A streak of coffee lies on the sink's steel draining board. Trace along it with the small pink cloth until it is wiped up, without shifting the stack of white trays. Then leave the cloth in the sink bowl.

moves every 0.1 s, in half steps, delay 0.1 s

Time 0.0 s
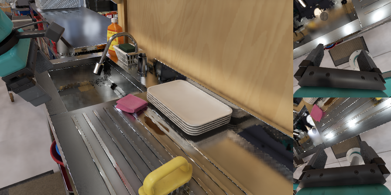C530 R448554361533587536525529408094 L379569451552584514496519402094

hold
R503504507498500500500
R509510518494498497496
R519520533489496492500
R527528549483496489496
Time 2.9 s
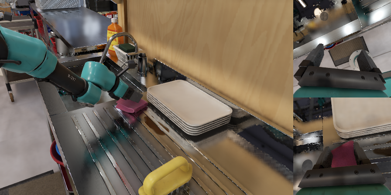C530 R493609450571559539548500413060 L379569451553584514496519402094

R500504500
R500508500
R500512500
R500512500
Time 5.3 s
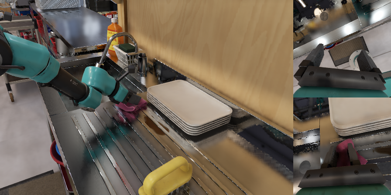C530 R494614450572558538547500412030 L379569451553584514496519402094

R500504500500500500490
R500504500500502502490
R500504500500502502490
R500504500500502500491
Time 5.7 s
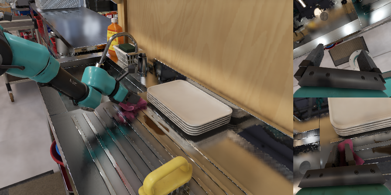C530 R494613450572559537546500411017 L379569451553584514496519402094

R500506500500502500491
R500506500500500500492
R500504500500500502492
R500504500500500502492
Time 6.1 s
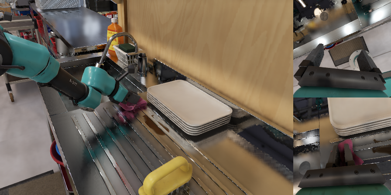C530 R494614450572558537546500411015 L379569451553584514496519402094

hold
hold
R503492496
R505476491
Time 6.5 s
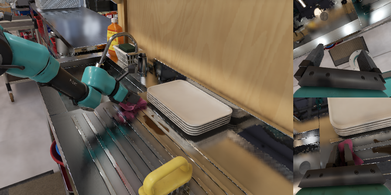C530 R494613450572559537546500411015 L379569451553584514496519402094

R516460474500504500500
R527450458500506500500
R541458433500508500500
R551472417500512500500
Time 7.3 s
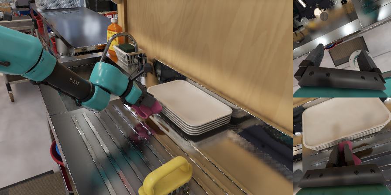C530 R511602421576559527533500406015 L379569451553584514496519402094

R557502408500516500500
R551512417500514500500
R541532433500510500500
R530546452498506500500
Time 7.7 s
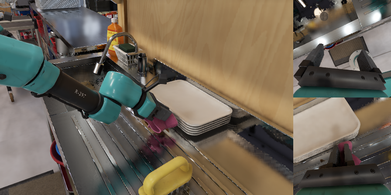C530 R522605403578559520524500403015 L379569451553584514496519402094

R516544472498504500500
R508532485
R503518494
hold
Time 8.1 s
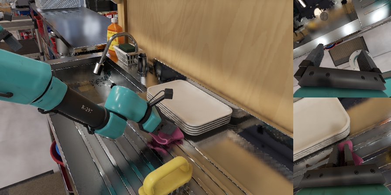C530 R525612399579559518523500403015 L379569451553584514496519402094

hold
R500502502
R500506502
R497508506
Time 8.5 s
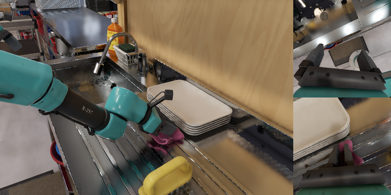C530 R525613399579559518523499403014 L379569451553584514496519402094

R492504513502500500500
R486502522502498500500
R484504528500496500500
R483504532500496502500
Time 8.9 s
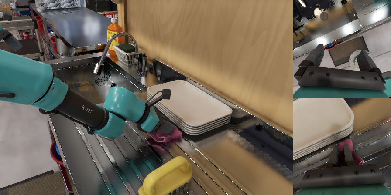C530 R523613403579558520525500403015 L379569451553584514496519402094

R483504532500496502500
R483504530500496500500
R481504529500496500500
R481504531502496502500
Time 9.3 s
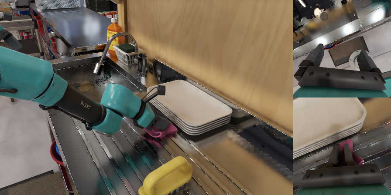C530 R519613409578558522527499404015 L379569451553584514496519402094

R481504531502496502500
R483504530500496500500
R483506532500494500500
R481504533
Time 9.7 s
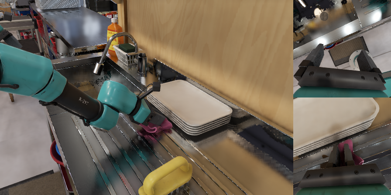C530 R515613415577558525530500405014 L379569451553584514496519402094

R481504531502496502500
R481504529500494502500
R483504530500494500500
R483504534502494500500
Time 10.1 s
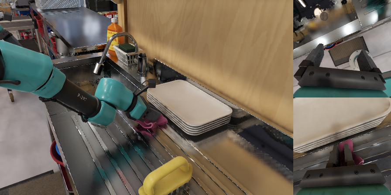C530 R512613422577559527533500406014 L379569451553584514496519402094

R483504532
R481504531500494502500
R481504531500494502500
R481506531500494502500
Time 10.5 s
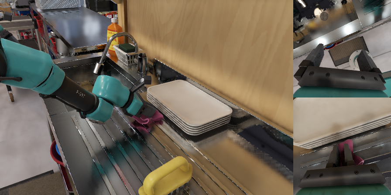C530 R508613428575559529536500407014 L379569451553584514496519402094

R483504530500494500500
R484504528
R484506528502496502500
R484504528502494502500
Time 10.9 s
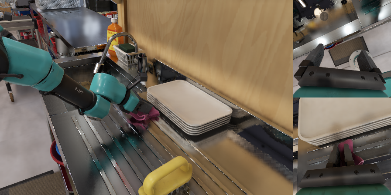C530 R505613434575559531539500408014 L379569451553584514496519402094

R486504526500494500500
R486504526500494500500
R484504526
R484506526500496502500
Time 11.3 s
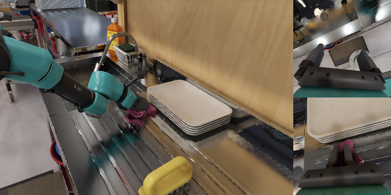C530 R502613439574558534541500409014 L379569451553584514496519402094

R484506526500494502500
R486504526
R486506524500496500500
R489506521500496500500
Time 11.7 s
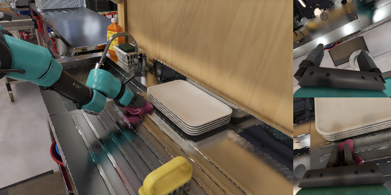C530 R499613444573558535543500410014 L379569451553584514496519402094

R492504513
hold
hold
hold
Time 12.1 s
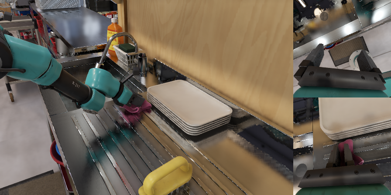C530 R498613445573558536544500410014 L379569451553584514496519402094

R495492505
R490480513
R484464524500496502500
R476452535497496504500
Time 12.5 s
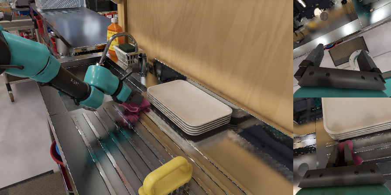C530 R496609448572559536545500411014 L379569451552584514496519402094

R462448551495492507500
R451452565492488511500
R451468569492486515500
R449484569490486515500
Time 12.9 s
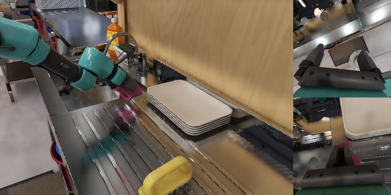C530 R487600461564566539552500414014 L379569451552584514496519402094

R451494565490486515500
R451500565489486517500
R451506565487486516500
R450522565487484516500
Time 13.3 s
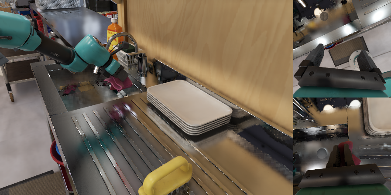C530 R477599475552576539560500420014 L379569451552584514496519402094

R447542567487484518500
R455564558487486518500
R465580543490488515500
R480592525492490511500
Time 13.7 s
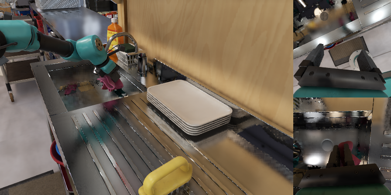C530 R468612487538585536567501426014 L379569451552584514496519402094

R490596513495494507500
R497596504497496506500
R498596502497498504500
R498598502497498504500
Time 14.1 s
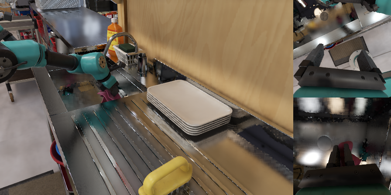C530 R466633489533588535570502428014 L379569451553584514496519402094

R498596500497498506500
R498588500497498506500
R498578502497498504500
R500558502
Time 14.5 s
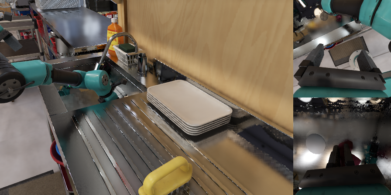C530 R466652489530589533570503429014 L379569451553584514496519402094

R498544500500498502500
R500522500
hold
hold
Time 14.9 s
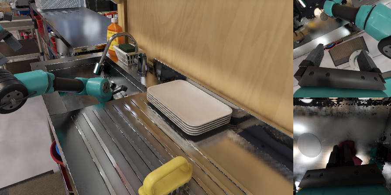C530 R466658489529590533570503429014 L379569451553584514496519402094

hold
hold
hold
hold
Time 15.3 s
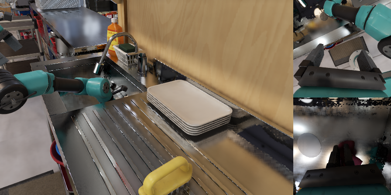C530 R466658489529590533571503429014 L379569451553584514496519402094

hold
R500502500500500500536
hold
hold
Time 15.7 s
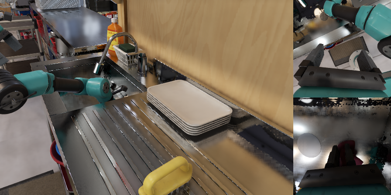C530 R466658489529590533570503429028 L379569451553584514496519402094

hold
hold
hold
R500496500
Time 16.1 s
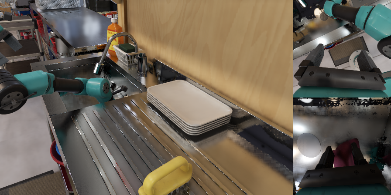C530 R466658489529590533570503429050 L379569451553584514496519402094

R500484500
R500468498500500498506
R500448498503502496500
R500428498503502496507
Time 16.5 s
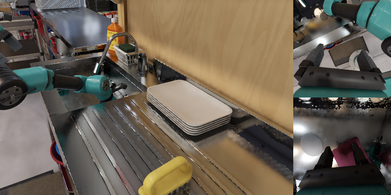C530 R466651489531589533570503429056 L379569451553584514496519402094

R499410496503502494500
R499402496503502494506
R501396496503502494500
R499398494503504492506
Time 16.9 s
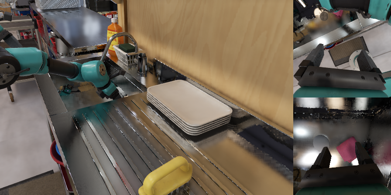C530 R466631489535587535569501428068 L379569451553584514496519402094

R498400486505504491500
R495400479508504489507
R495402467510506485500
R492412460513506484506
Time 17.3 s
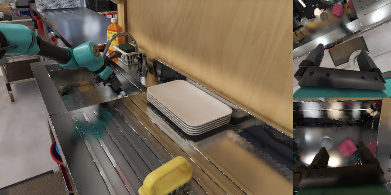C530 R465609484544581538566499425081 L379569451553584514496519402094

R491428456515506484500
R489440456514506486500
R489446454512506486505
R487448451513506484500
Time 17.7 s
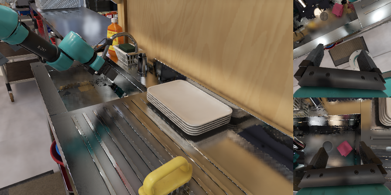C530 R462595474555571543563499422092 L379569451553584514496519402094

R489454454512506486500
R493468467512504490500
R497482481
R501494492502500498500
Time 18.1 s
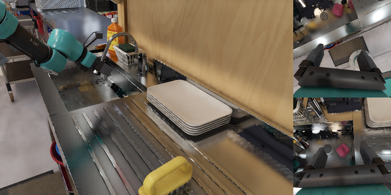C530 R460587467562563547560500420092 L379569451553584514496519402094

R500498498
hold
hold
hold
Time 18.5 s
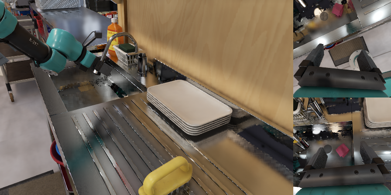C530 R460587466562563547560500420092 L379569451553584514496519402094

hold
hold
hold
hold
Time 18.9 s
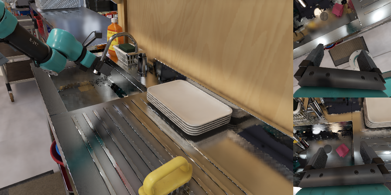C530 R460587466562563547560500420092 L379569451553584514496519402094

hold
hold
hold
hold
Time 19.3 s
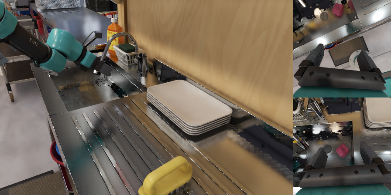C530 R460587466562563547560500420092 L379569451553584514496519402094

hold
hold
hold
